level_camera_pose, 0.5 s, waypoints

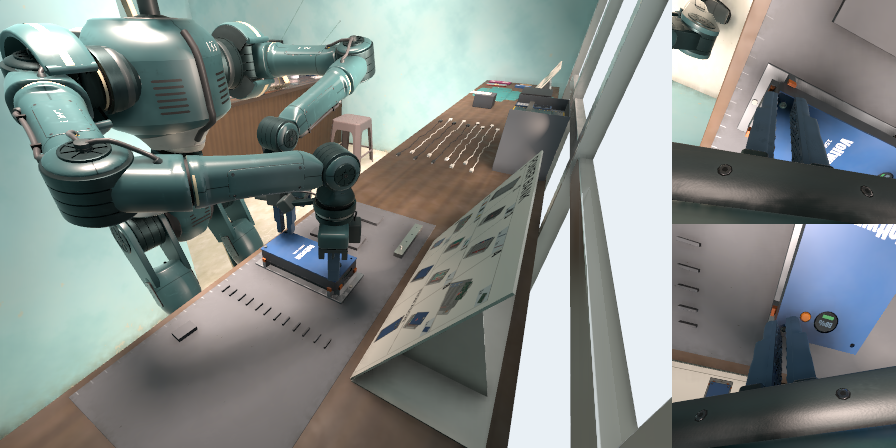R 2 401 455, 0 100 0, 3 0 100, 6. L -106 400 601, 0 100 0, 96 0 -29, 14. Base. Camera 462, 1 54 84, 100 -2 0
R500600364500600500503500600006 L474600400500600500596500471014 B500500500

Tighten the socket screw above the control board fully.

R500601364500600500590500544000 L473600400501600500568500574012
